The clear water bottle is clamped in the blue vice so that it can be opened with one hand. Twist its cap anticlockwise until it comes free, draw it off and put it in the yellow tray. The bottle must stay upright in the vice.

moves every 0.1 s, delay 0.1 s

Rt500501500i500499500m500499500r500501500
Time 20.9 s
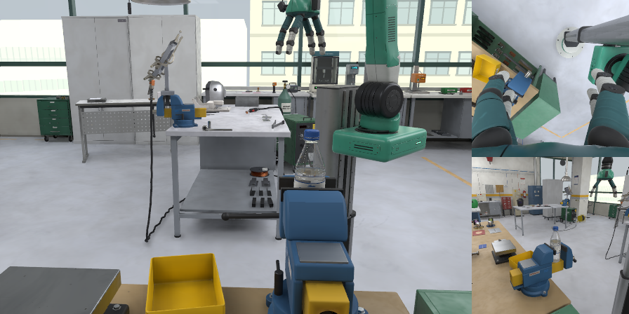C514 R547489538500600500574500568126t518426647i518574647m482574647r482426647e611431577

R500501496500499500500t500512500i500488500m500488500r500512500
R500504489500498500500
R499507479500497500500t500511499i500489499m500489499r500511499
R498510471500495500500t500507499i500490499m500490499r500510499
R498512463500493500500t500506500i500489500m500489500r500511500
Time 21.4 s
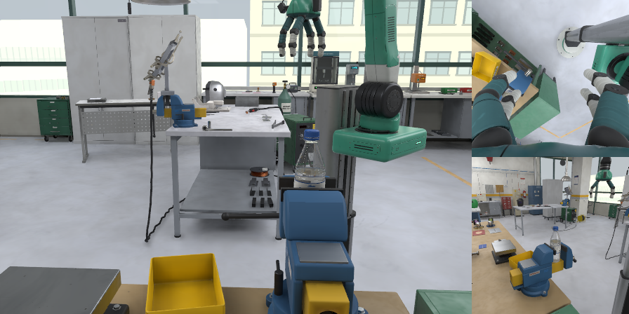C514 R547491532500600500572500570105t518439647i518560647m482560647r482440647e610431575

R498513459500493500500t500505500i500488500m500488500r500512500
R498513457500493500500t500506500i500488500m500488500r500512500
R498513455499492500500t500507500i500488500m500488500r500512500
R498513455499492500500t500508500i500488500m500488500r500512500
R498513455499492500500t500509500i500488500m500488500r500512500
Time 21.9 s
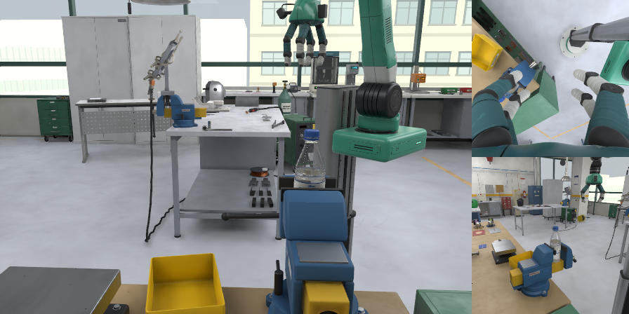C514 R546497512500600500562500578078t518449646i518543647m482543647r482457647e602434565

R498513456500492500500t500509500i500488500m500488500r500512500
R498513456500492500500t500509500i500494500m500494500r500506500
R498514455499492500500t500511500i500495500m500495500r500505500
R498514455499492500500t500512500i500496500m500496500r500504500
R498514456499492500500t500501500i500497500m500497500r500503500
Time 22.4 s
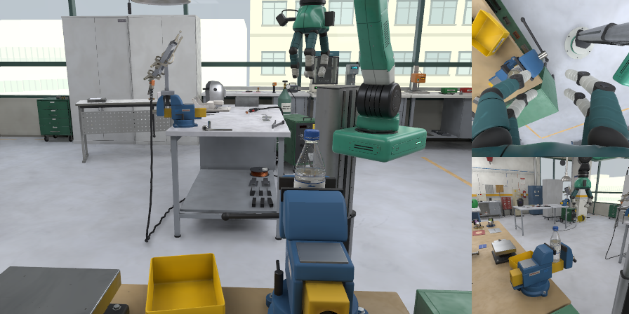C514 R545504490500600500551500586051t518464647i518531647m482531647r482469647e593440550

R498514456500492500500t500508498i500484496m500484496r500516496
R498514455500492500500t500504500i500499500m500499500r500501500
R498515456499493500500t500511498i500488497m500488497r500512497
R498516456499493500500t500501501i500506502m500506502r500493502
R498518457499492500500i500505501m500505501r500495501
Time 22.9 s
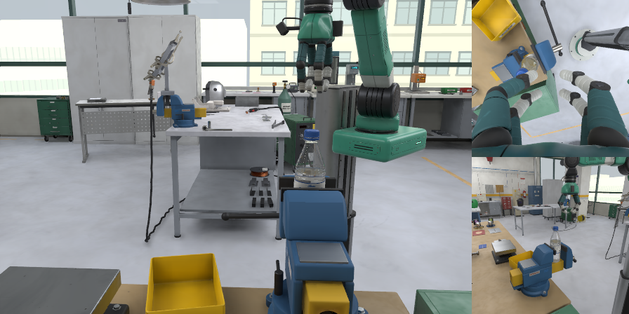C514 R545511468500600500539500592030t518474645i518521645m482521645r482479645e587451533

R498518460500492500500
R498518466500493500500
R499515475499495500500
R499512483499497500500
R499507491
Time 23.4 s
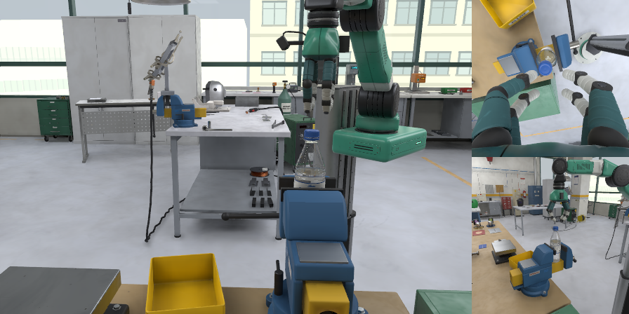C514 R544519451500600500529500596039t518472647i518527646m482527646r482473646e582466517

R500504496500499500500
hold
hold
hold
R496504500500501500500t500505500i500496500m500495500r500505500
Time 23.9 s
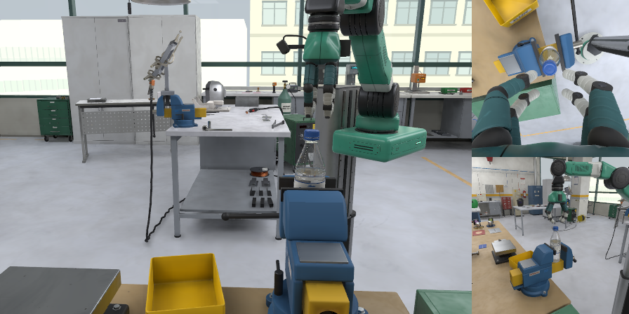C514 R544520450500600500527500596039t518472647i518527646m482527646r482473646e581469515

R493508501500502500500
R491513501t500505500i500495500
R493515500t500505500i500496500m500495500r500505500
R495518500t500505500i500496500m500496500r500504500
R498519500t500505500i500496500m500496500r500504500
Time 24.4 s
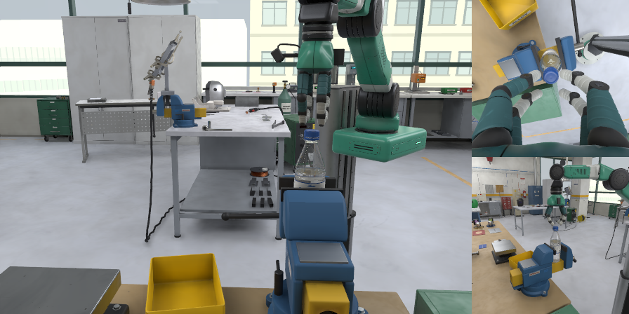C514 R541525450500600500529500596027t518479647i518522646m482522646r482478646e579470514

R499516500t500505500i500496500m500496500r500505500
R500511500t500505500i500496500m500496500
R500506500t500505500i500496500m500496500r500504500
Rt500505500i500496500m500496500r500505500
Rt500504500i500499500m500496500
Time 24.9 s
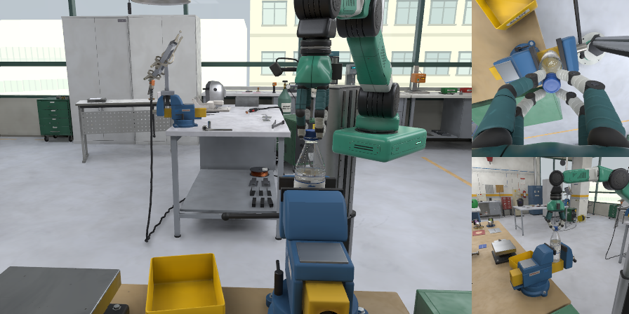C514 R541532450500600500529500596014t518487646i518517646m482516646r482484646e579470515

Rt500503500i500501500m500498500r500505500
Rt500503499i500496499m500496499r500503499
Rt500507497i500488496m500489496r500510496
Rt500512494i500481492m500482492r500516492
Rt500511495i500484493r500515493
Rt500509496i500488495m500488495r500511495
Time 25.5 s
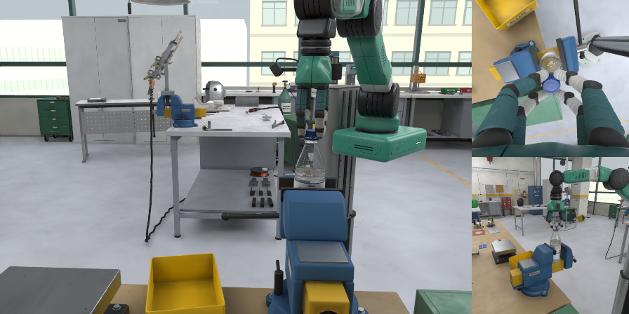C514 R541532450500600500529500596005t519491646i518512645m482512646r482490645e579470515

Ri500489496
hold
hold
hold
R500498500
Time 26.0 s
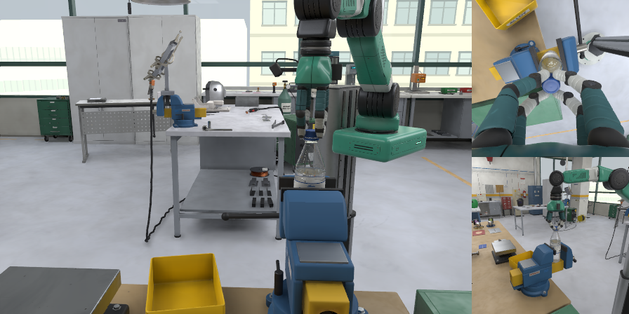C514 R541532450500600500529500596004t519492645i518512645m482511645r482491645e579470515

hold
hold
hold
R500498496502500500500
R499498492505500499500t499507497i500490496r500510496
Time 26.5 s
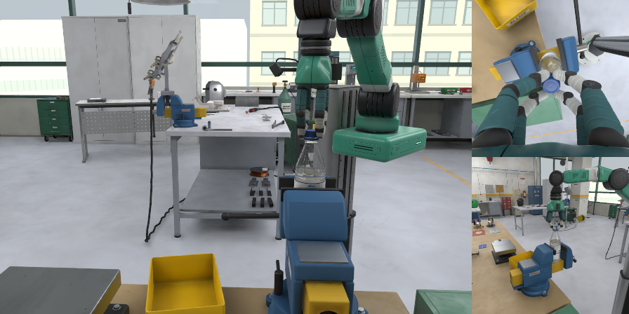C514 R541532450500600500529500596004t519492645i518512645m482511645r482491645e579470515

R499498489506500499500m500490496r500509496
R500499491505499500500
R501499495502492500500i500488495m500488495r500509496
R501499496500484499500t500507497i500486494m500486494r500510496
R501499497499474498500t500508496i500484493m500484493r500511495
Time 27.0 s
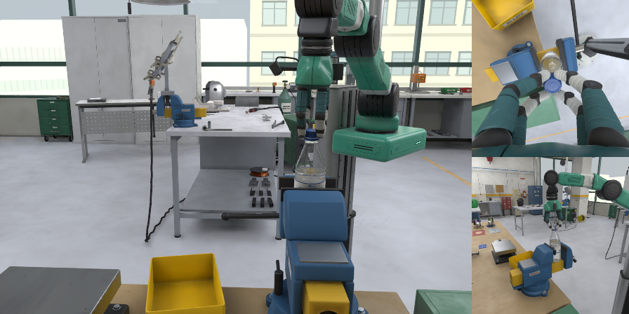C514 R540531447500600508526492596005t519493645i518514646m482513646r482492644e577483507

R501499498499465497500i500482492m500484493r500511495
R501498498499455497500t499507497i500481493r500511495
R500498498499447496500
R501498497499442496500
R501498497499439495500
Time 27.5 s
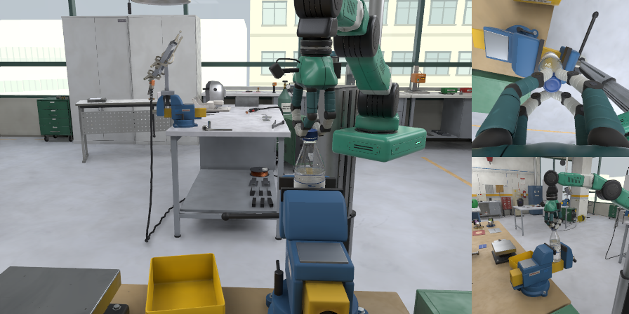C514 R540531448501600508466493594003t521497644i518516647m482507644r482494644e577483507

R501498497498440495500
R501498497498440495500
R501498496498441496500
R501499495498440496500
R501499494498441496500
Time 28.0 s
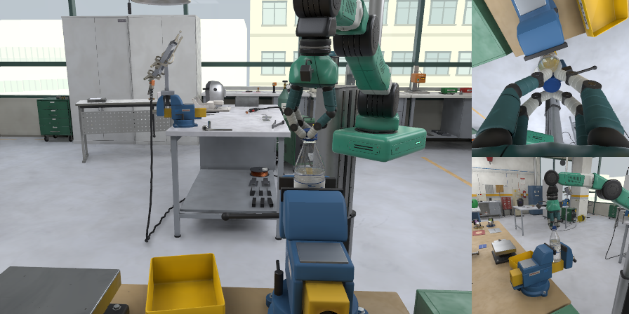C514 R540531448501600508403499523002t521496645i518514647m482508645r482495644e576482507

R501499494499440496500
R501499493499441496500
R502499493499441496500
R502499494499441496500
R502499494499440496500t497511495m500490495r500514494
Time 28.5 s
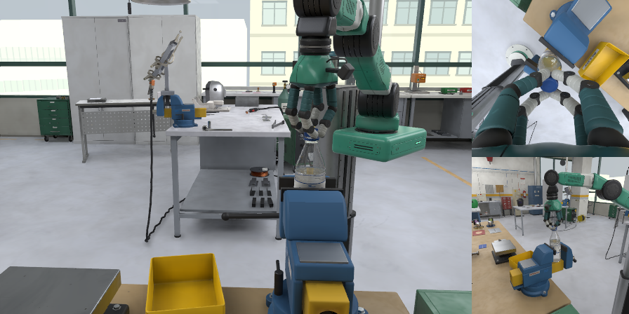C514 R540531448501600508427506432001t521493646i518509646m482505644r482492645e576483507

R502499495499441496500
R501499495498441496500
R501499496498441496500
R501499496499441496500
R502499496499441496500
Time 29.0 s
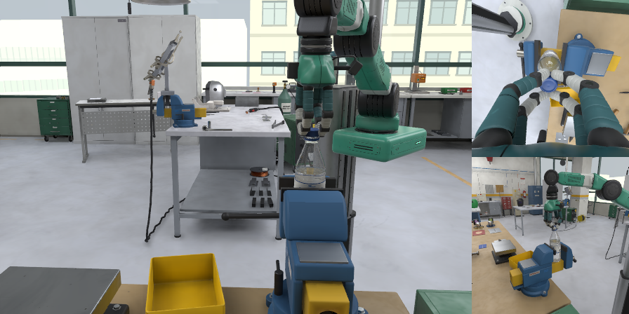C514 R540531447501600507517507402001t521492646i518509646m482504644r482492645e576482507

R502499496499441496500
R502499497499441496500
R502500497499441496500
R502499497499441496500
R502499497499442496500
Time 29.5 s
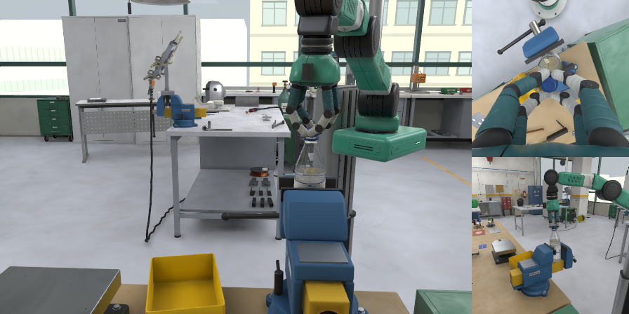C514 R541530447501600508591502460001t521492646i518509646m482504644r482492645e577483507

R501500497499441496500
R501500497499441496500
R501500497499447496500
R501500497498455497500
R500500500496472498500
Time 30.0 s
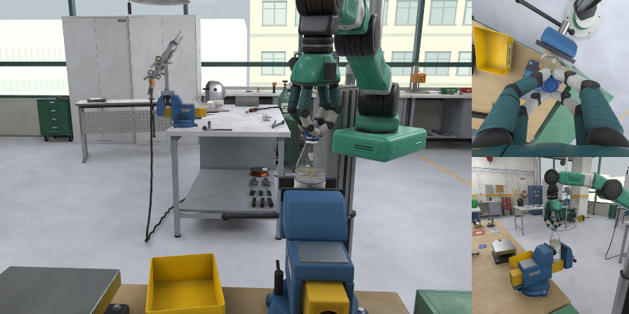C514 R541530448501600508586496551001t521494646i518511646m482506644r482494645e577482507

R501501505495488500500
R501501507495497500500
R501501508495499500500t498507497i500486494m500491496r500509496
R500498505t498506497i500488495m500492497r500508496
R500497503m500493497r500507496
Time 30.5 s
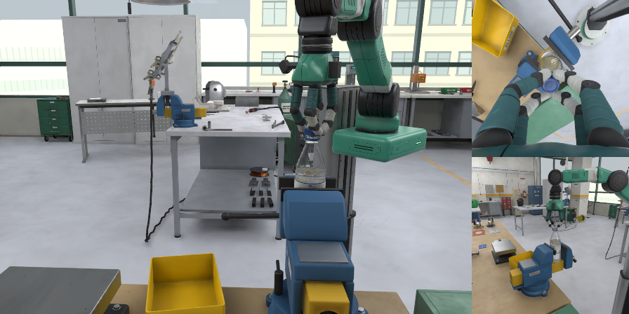C514 R541530449501600501570499571001t521494645i518512646m482507644r482494645e579471514

R500494500
R500492500
R500488500
R500488500
R500491500
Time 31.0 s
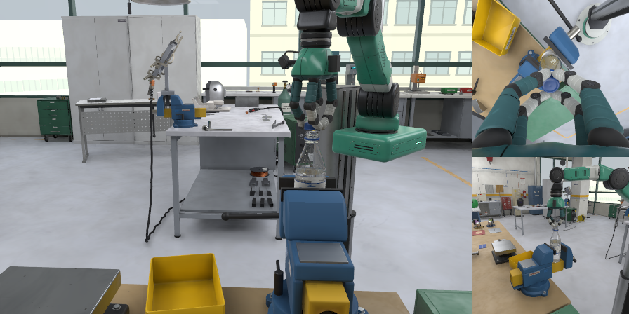C514 R541527450501600500570500571002t521494646i518512646m482507645r482494645e579469515

hold
hold
hold
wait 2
R500501500
R500501499
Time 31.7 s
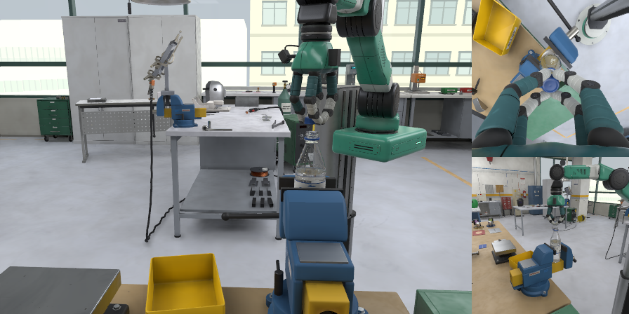C514 R541525450501600500570500571002t521494646i518512646m482507645r482494645e579470515

R500501499
hold
hold
hold
R491498495495507502500t499505498i500489496m500494498r500507498
R480496490491514503500t499501500i500493498m500498500r500502500
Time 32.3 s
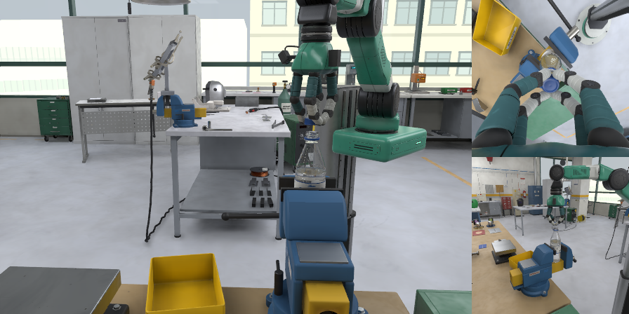C514 R541525450501600500570500571002t521494646i518512646m482507645r482494645e579470515

R467497484486523504500t498497500i500498499m500502501r500497501
R459504481484529503500t498496501i500499500m500504502r500496501
R453517480483533502500t498497500m500505502r500496501
R451529481483535501500t498498500m500505502
R454541484485534499500t497498500m500505502r500497501
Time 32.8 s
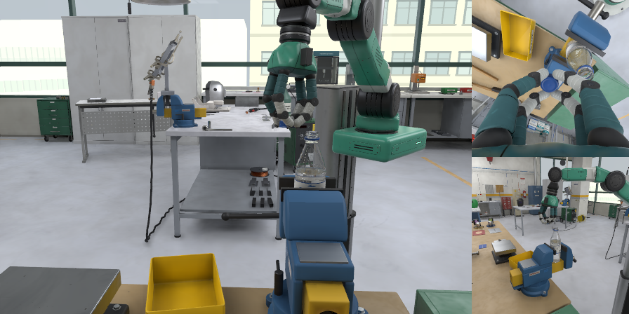C514 R525527442492598480592515537006t521490647i518512647m482508646r482491646e573473516

R459548487487533497500i500499500r500498501
R464555491489531496500m500500499
R467558493490530495500t497500500m500499499
R470559494490529494500
R471560494489528493500t496500500r500501500
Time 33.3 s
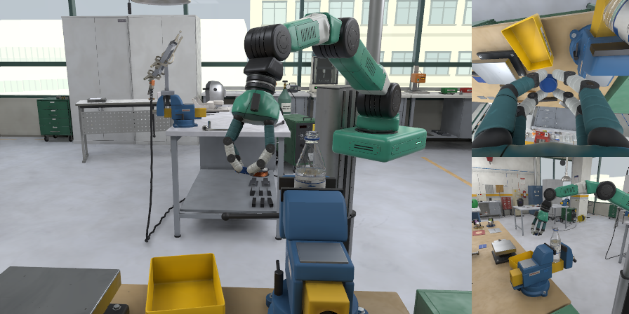C514 R505550435482593467597512481007t519488646i518511647m482511646r482487647e564484514

R472561494488528493500
R473560495488528493500t497501500r500502499
R476553495489525493500
R479545496490522494500m500499500r500503499
R484534496491517496500
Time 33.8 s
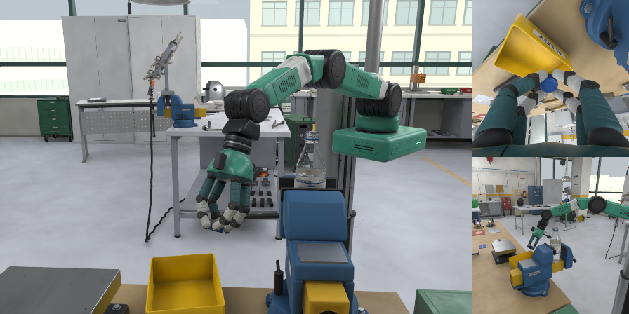C514 R492578432476589460578493438006t518489647i518511647m482511646r482488647e556504512

R488525497493512498500
R494513499496506499500r500503499
R497505500i500499499
Rm500498500
R500500500500500500500t498501500
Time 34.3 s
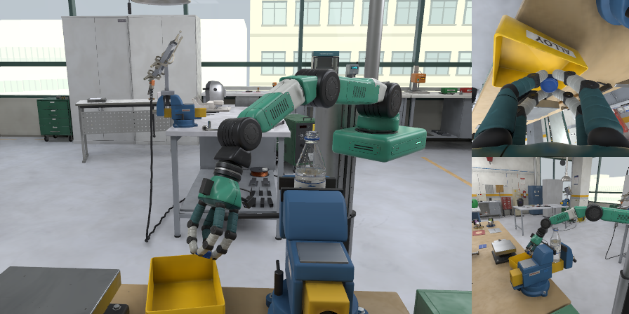C514 R487589431473586456565483426006t518489647i518511647m482512647r482488647e553514511

Rr500503499
R498505499499502500500
R494512498497506500500
R490521497494510499500
R486526496492512498500i500498499m500498499
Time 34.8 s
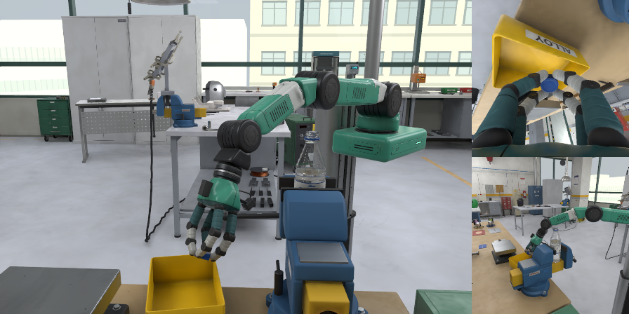C514 R486591431472585456563482425006t518489647i518512647m482511647r482489647e553516511

R485529497491513499500m500497499r500504498
R484531497491513499500
R487529497491511500500i500498499
R489525498493508501500
R492518499495506501500i500497500
